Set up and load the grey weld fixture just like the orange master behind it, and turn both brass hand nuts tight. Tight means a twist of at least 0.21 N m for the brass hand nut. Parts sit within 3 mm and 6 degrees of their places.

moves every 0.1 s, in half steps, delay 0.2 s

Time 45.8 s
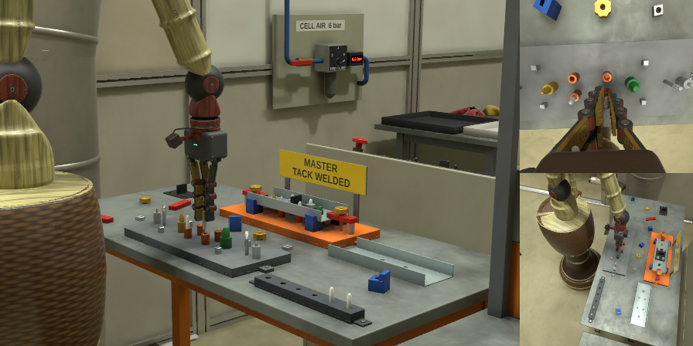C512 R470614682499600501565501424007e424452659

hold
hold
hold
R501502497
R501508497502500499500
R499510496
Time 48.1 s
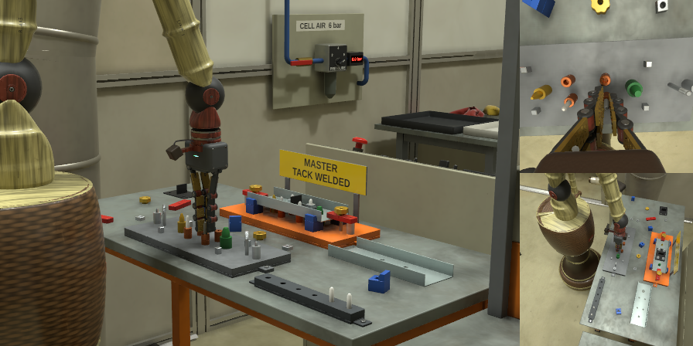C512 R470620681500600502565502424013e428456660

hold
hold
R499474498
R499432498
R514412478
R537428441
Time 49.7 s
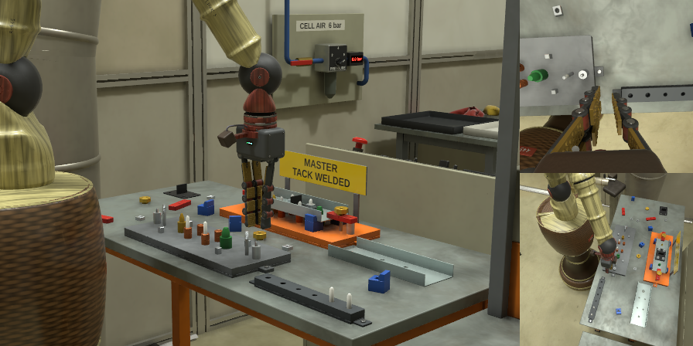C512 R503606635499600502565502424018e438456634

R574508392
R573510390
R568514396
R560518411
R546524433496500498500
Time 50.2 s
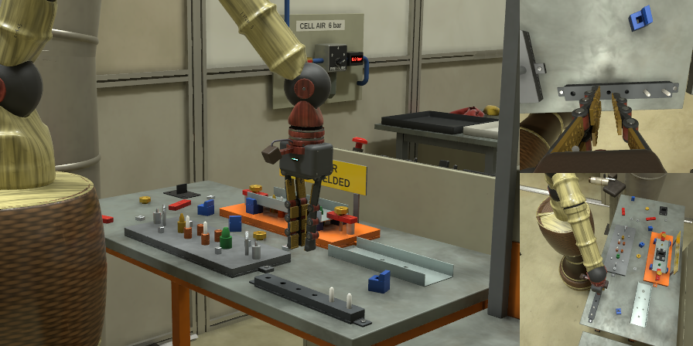C512 R523609608498600502565502424018e451466621

R527532458
R511532481
R501520494
R497508499
hold
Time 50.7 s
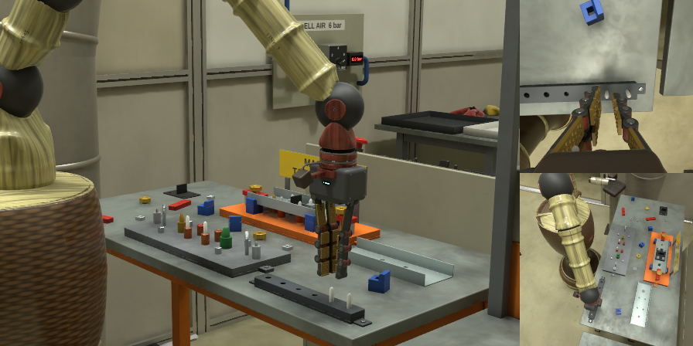C512 R532616595498600500565501424018e458474615

hold
hold
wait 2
R497496502
R495496503
hold
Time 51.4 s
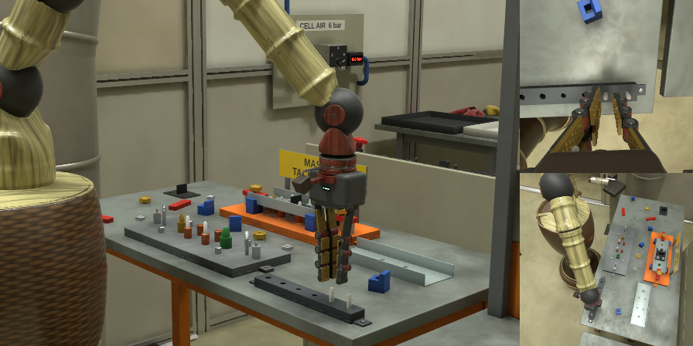C512 R532617595499600500565501424018e458474615

R497496502
hold
R498500501
R498518501
R497536502
R496536501
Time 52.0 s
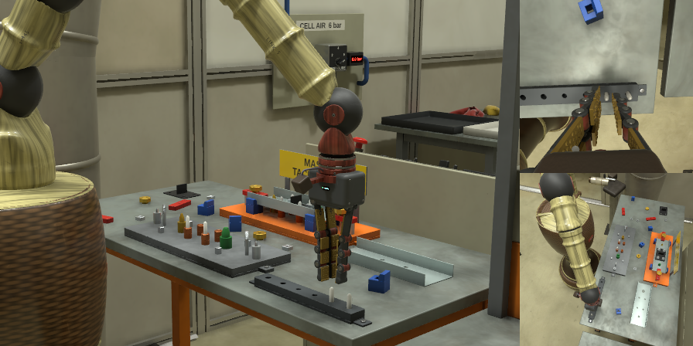C512 R531618595499600500565501424018e459475615

R498524501
R497510499
hold
hold
hold
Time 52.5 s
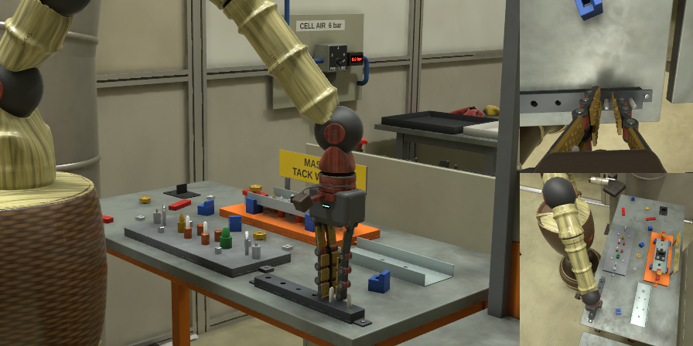C512 R531625595499600500565501424018e461479614

R498496501500502500489
hold
hold
hold
hold
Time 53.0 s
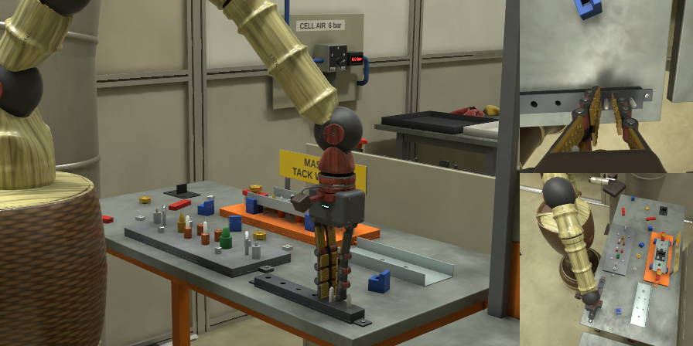C512 R531625595499600500564501423017e461479614

hold
R497492502
R497468499
R497442499500498500497
R497428499501500497506
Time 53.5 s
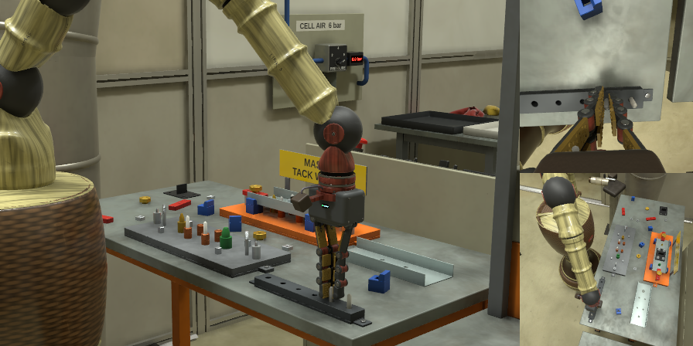C512 R531623595499600500564501423007e460478615

R494436502500500500500
R497454502
R501470502
hold
hold
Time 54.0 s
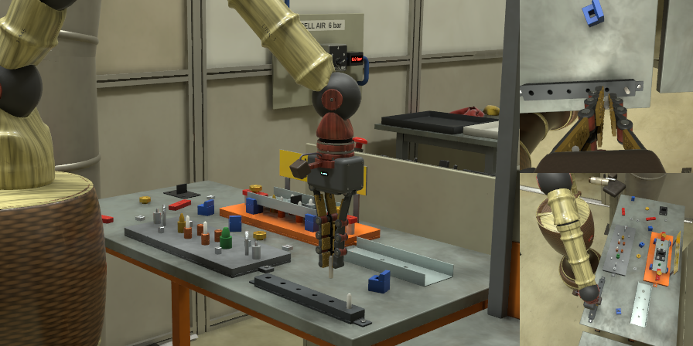C512 R531610595499600500565501424007e455470616

R496496501
hold
hold
hold
hold
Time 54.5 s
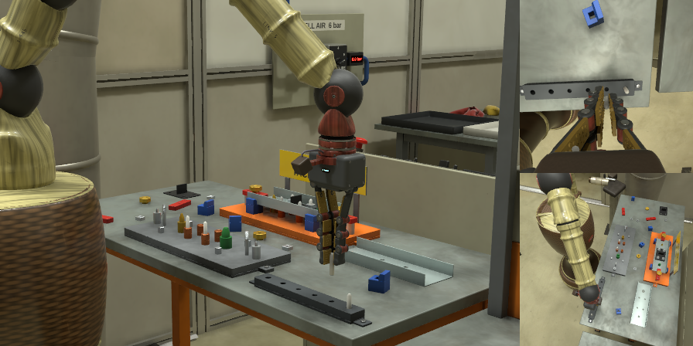C512 R531610595499600500565501424007e455470616

R475492538
R453486577500502500500
R436482606499506498500
R432482614500508500500
R430488615503510501500
R432492614504510502500
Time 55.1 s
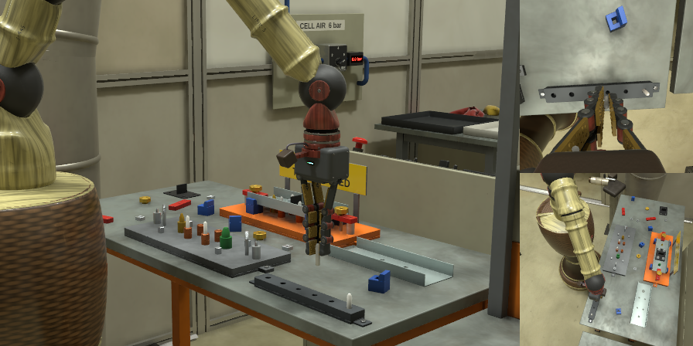C512 R522608611500600499563499422007e447462626

R434494612504512502500
R432492614501512502500
R429492613501512502500
R429494613503510501500
R429496613504512502500
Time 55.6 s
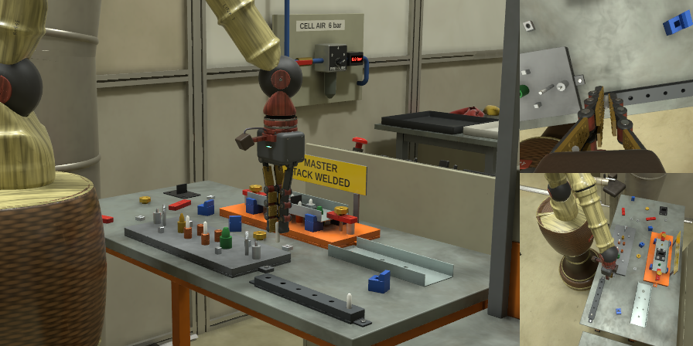C512 R505606641500600499555500416007e436455640

R430496615504512502500
R433498615504510502500
R434502612503510501500
R439506602501508502500
R446514585
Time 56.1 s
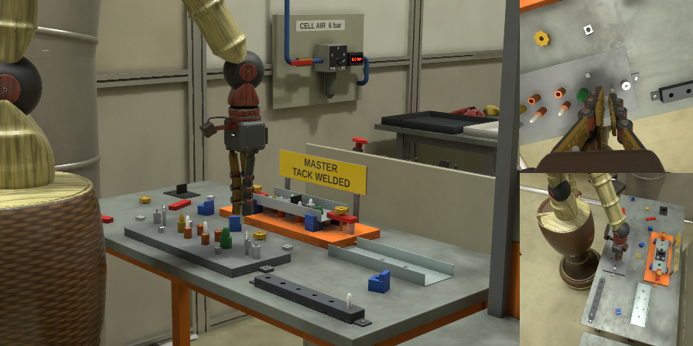C512 R488606670500600500546500411007e427452653

R464524558504502502500
R478532532
R493524512
R498514501
hold
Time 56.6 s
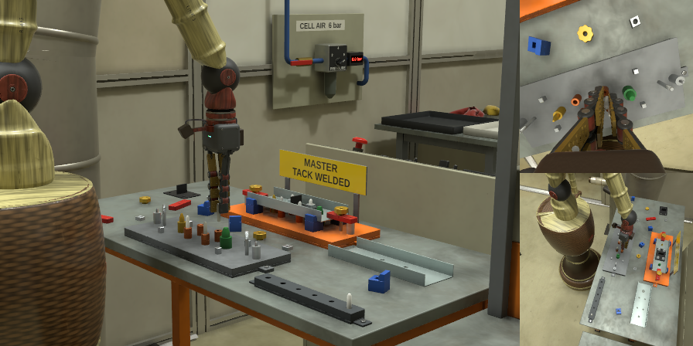C512 R477612687499600500543501410007e427454661

hold
hold
hold
hold
hold
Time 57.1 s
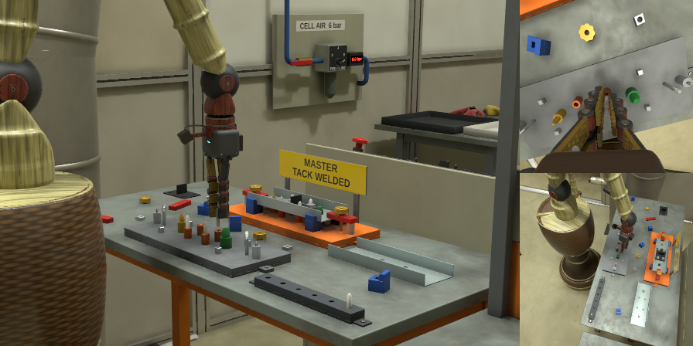C512 R477613687499600501543501410007e428455662

R499498496
R501498494
hold
hold
hold
R499502498
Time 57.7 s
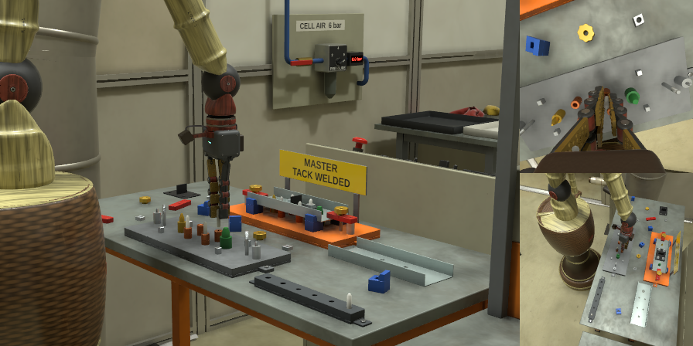C512 R478613687499600501543501410007e428455661

R499508498
R499510498
R499508498
R498506497
R498506497
R499510496
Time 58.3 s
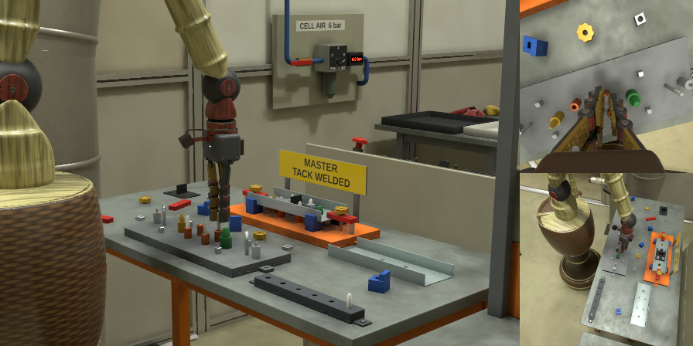C512 R478616687499600501543501410007e429456662

R499514496
R499512496
R499508496
hold
R498502497
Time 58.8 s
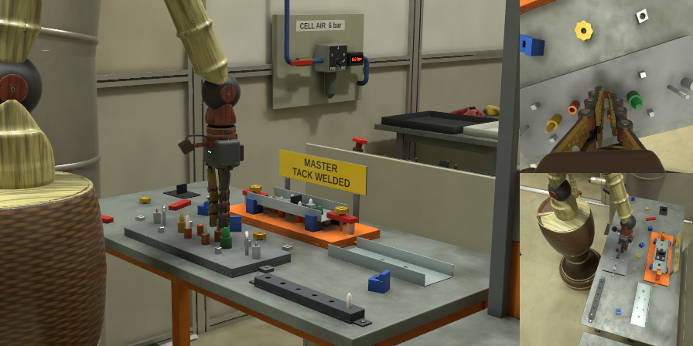C512 R478619687499600501543502410007e431458663

hold
hold
R499502496500500500514
R499502496500500500511
hold
hold
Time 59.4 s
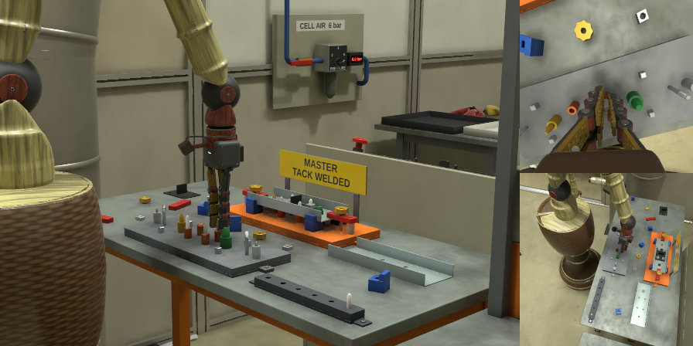C512 R478619687499600501543502410007e432458663

hold
hold
hold
hold
R499474498
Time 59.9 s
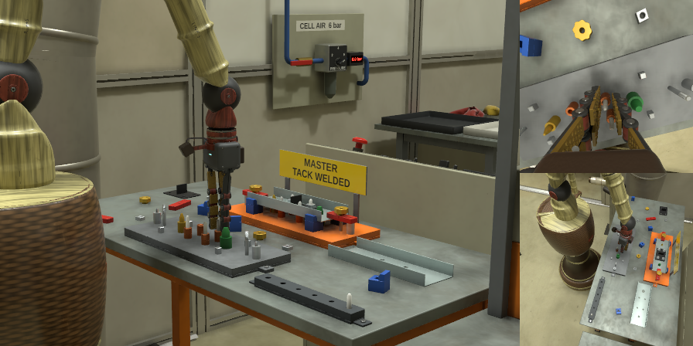C512 R478620687499600501543501410018e432459663

R501434497
R514416474
R535432433
R556464401
R569486391
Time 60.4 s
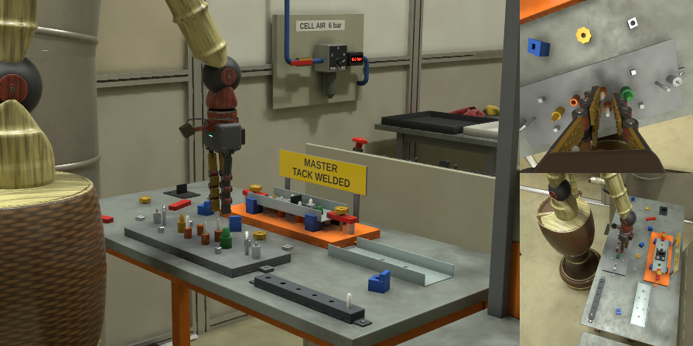C512 R481607681499600501543501410018e425451656

R570498390
R565502389
R565502389
R562504388
R565504389
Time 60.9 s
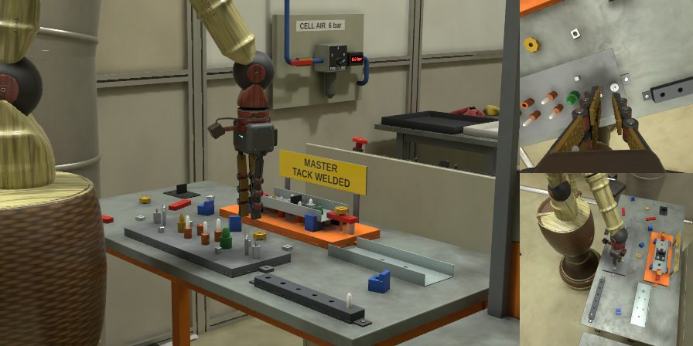C512 R498606653498600502543503410018e434454644

R566504390
R566504390496500498500
R565504389
R565504389
R565504389
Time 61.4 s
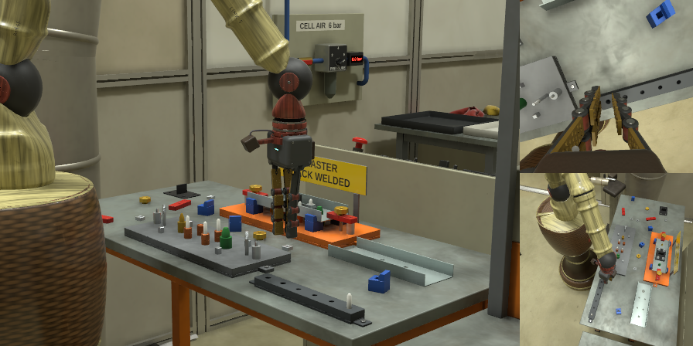C512 R515607625499600502543502410018e445460631

R566504390
R563508393
R559512398
R552518409
R539522430
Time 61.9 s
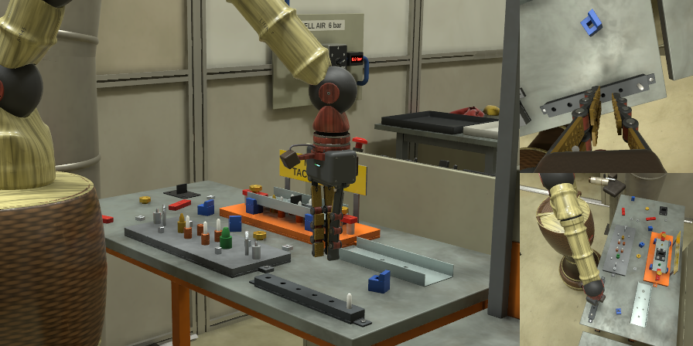C512 R532610597498600502543502410018e456471617

R522530458
R511528481
R502518496
R500506500
R496500501499502498500
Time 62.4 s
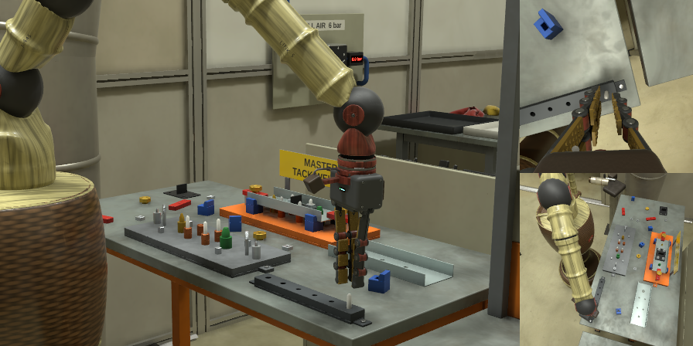C512 R539617586499600501543501410018e462479611

hold
hold
hold
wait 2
R496496505
hold
